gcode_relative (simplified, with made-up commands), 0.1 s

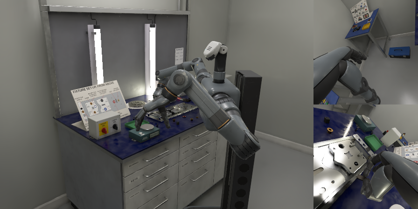R 388 -593 70, 2 0 -100, 46 89 1, 0, tips 17 35 108, 25 54 109, 6 45 63, -14 43 57. L 405 451 327, 0 0 -100, -100 0 0, 96, tips 17 13 122, 29 -106 123, 6 -107 125, -18 -107 121. Base. Camera 380 1399 733, 1 -95 -32, -100 -1 0

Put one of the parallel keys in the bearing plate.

T1 G91 G1 X-7.3 Y1.3 Z0.3 A-0.1 B0.4 C4.1 S0.1
